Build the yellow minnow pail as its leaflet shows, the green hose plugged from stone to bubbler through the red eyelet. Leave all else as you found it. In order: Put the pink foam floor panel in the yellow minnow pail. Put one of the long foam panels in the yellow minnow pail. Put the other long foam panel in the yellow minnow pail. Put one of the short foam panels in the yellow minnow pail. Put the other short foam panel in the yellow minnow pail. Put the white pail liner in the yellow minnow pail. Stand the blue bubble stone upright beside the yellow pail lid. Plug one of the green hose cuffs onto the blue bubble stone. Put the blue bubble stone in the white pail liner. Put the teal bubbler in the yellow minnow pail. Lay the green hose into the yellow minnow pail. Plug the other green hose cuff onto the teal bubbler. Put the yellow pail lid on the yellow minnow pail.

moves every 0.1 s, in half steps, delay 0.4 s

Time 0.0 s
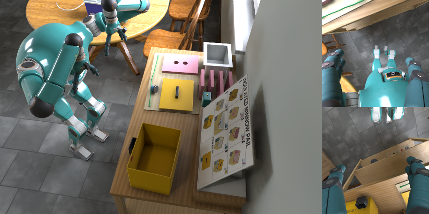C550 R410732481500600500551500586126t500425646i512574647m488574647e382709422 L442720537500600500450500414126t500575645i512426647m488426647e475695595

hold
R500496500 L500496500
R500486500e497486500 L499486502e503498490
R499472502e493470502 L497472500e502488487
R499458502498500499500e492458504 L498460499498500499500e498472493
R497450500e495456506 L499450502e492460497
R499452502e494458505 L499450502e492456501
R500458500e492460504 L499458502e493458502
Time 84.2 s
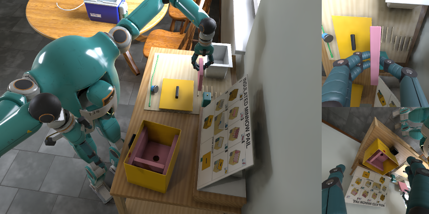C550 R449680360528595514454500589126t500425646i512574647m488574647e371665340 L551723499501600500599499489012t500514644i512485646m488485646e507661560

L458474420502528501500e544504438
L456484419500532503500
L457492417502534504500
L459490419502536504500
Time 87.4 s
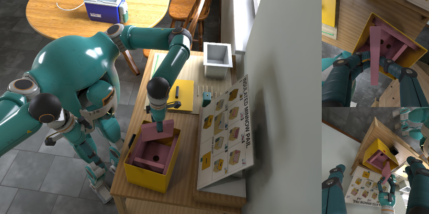C550 R449680360528595514454500589126t500425646i512574647m488574647e371665340 L499713402498599512518512402012t500514644i512485646m488485646e520660467

L498540506500524500500
L500540507500526500500
L500538507500526500500
L500538507500526500500
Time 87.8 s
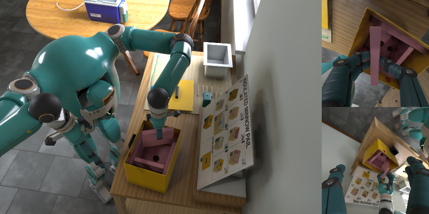C550 R449680360528595514454500589126t500425646i512574647m488574647e371665340 L499725403499599512513512402012t500514644i512485646m488485646e522666467

L498538506500526500500
L498540506500526500500
L500540507500526500500
L500538507500526500500t500480491i500518493
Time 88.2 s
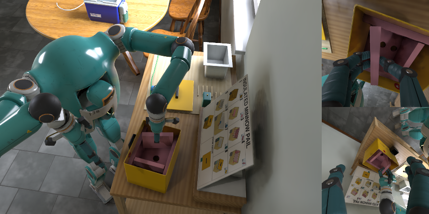C550 R449680360528595514454500589126t500425646i512574647m488574647e371665340 L499733404501599512494512401012t500514644i512485646m488485646e524671467

L501532506500520500500
L500526503500512500500
L499524502
L500522500
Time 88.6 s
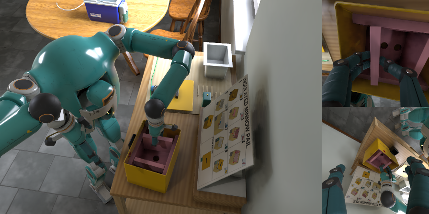C550 R449680360528595514454500589126t500425646i512574647m488574647e371665340 L498742406503599512475512404012t500514644i512485646m488485646e525675467

L500514500
hold
hold
Lt500490496i500509497m500509497
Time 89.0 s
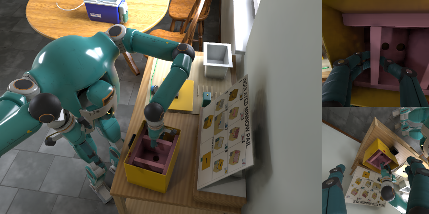C550 R449680360528595514454500589126t500425646i512574647m488574647e371665340 L498748406504599511467512406012t500514645i512485646m488485646e525679467

Lt500501500i500501500m500501500
Lt500502500i500499500m500499500
Lt500502500i500497500m500497500
Lt500502500i500497500m500497500
hold
L500500500
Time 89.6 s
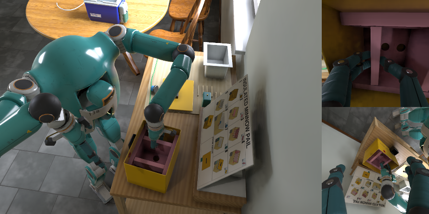C550 R449680360528595514454500589126t500425646i512574647m488574647e371665340 L498748406504599511467512406013t500515645i512485646m488485646e525680467

Lt500502500m500499500
Lm500499500
Lt500502500i500499500m500499500
Lm500499500
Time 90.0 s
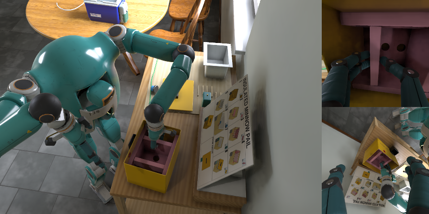C550 R449680360528595514454500589126t500425646i512574647m488574647e371665340 L498749406504599511467512406019t500518645i512481646m488482646e525680467

hold
hold
L498482499
L496466495
L495462484496500502500
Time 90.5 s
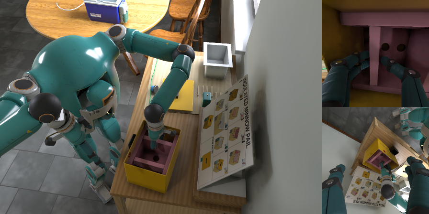C550 R449680360528595514454500589126t500425646i512574647m488574647e371665340 L498749406504599511467512406022t500520645i512481646m488481646e525680467

L492472471492500504500
L488486456486498505500
L484502448485496506500
L489528462489496504500
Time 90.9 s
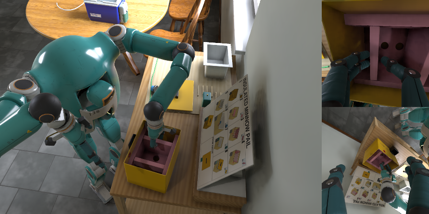C550 R449680360528595514454500589126t500425646i512574647m488574647e371665340 L498744405504599511467512406023t500520645i512480646m488481646e525678467

L493550480493498502500
L498564493e501528496
L501568498
L500570500
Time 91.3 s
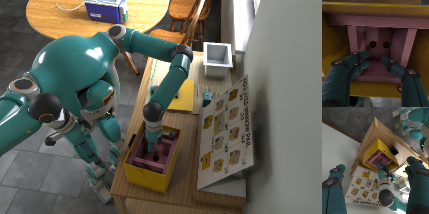C550 R449680360528595514454500589126t500425646i512574647m488574647e371665340 L495742396500600502469502405023t500520645i512480646m488481646e523678464

L500568500
L500560500
L500546500
L500524500
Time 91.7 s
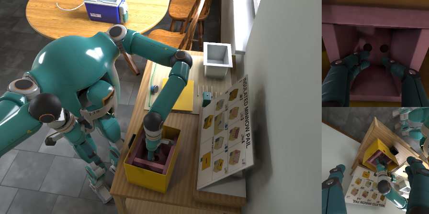C550 R449680360528595514454500589126t500425646i512574647m488574647e371665339 L495756394500600500469500405023t500520645i512480646m488481646e523684462

L500508500
hold
hold
Lt500513500i500490500m500490500
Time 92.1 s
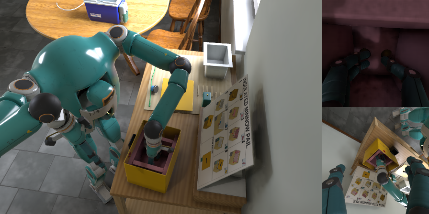C550 R449680360528595514454500589126t500425646i512574647m488574647e371665340 L495768394500600500469500405023t500520645i512480646m488481646e522691461

Lt500522502i500484502m500485502
Lt500522502i500483503m500483503
Lt500520501i500483502m500482502
Lt500515500i500482500m500482500
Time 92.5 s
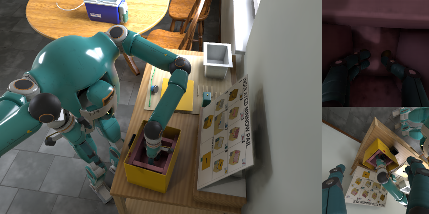C550 R449680360528595514454500589126t500425646i512574647m488574647e371665340 L495768394500600500469500405023t500521645i512480646m488480646e522692461

Lt500512500i500482499m500482499
Lt500509500i500482498m500482498
Lt500508501i500483498m500483498
Lt500507500i500487498m500486498
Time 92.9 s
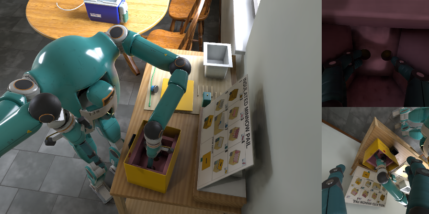C550 R449680360528595514454500589126t500425646i512574647m488574647e371665340 L495768394500600500469500405067t500545647i512461649m488461649e522692461

Lt500507500i500490499m500489499
Lt500508499i500492499m500491499
Lt500507499i500493499m500493499
Lt500507499i500493499m500493498
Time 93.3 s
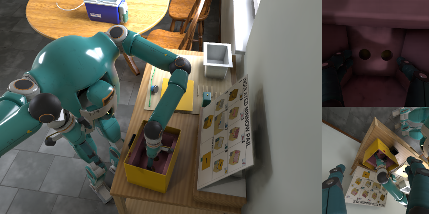C550 R449680360528595514454500589126t500425646i512574647m488574647e371665340 L495768394500600500469500405100t500557647i512440647m488441647e522692461

Lt500506499i500494499m500493498
Lt500506499i500494499m500493499
Lt500507499i500494499m500495499
Lt500507498i500494499m500495499
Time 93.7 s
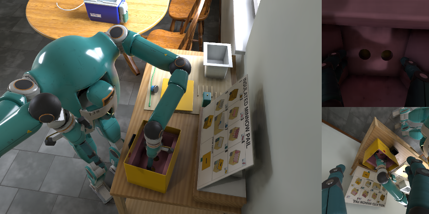C550 R449680360528595514454500589126t500425646i512574647m488574647e371665340 L495768394500600500469500405118t500565647i512431646m488430646e522692461

Lt500508497i500494498m500494498
Lt500509496i500495498
Lt500508496
hold
